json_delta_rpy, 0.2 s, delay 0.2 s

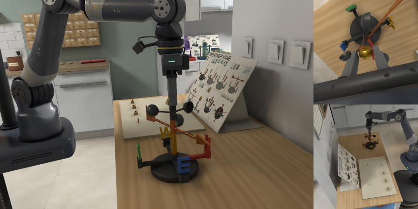R 415 -417 215, 1 0 -100, 40 92 0, 35. Base. Camera 133 -980 399, 37 88 -30, 91 -40 -5

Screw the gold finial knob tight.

{"arm": {"position": {"x": 0.1, "y": 0.4, "z": 0.2}, "rotation": {"roll": 0.0, "pitch": -0.1, "yaw": 23.6}}}
